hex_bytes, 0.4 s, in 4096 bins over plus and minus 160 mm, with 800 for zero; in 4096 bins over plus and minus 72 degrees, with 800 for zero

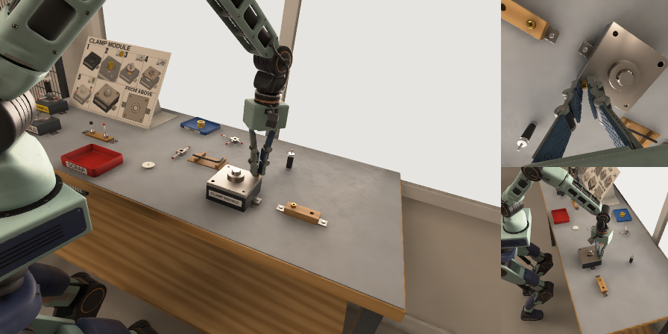R 63 388 684, 0 100 0, -93 0 -37, 11. Base. Camera 468, 5 49 87, 99 -11 0

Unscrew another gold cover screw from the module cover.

8018057FD80E80B256FFF800800800
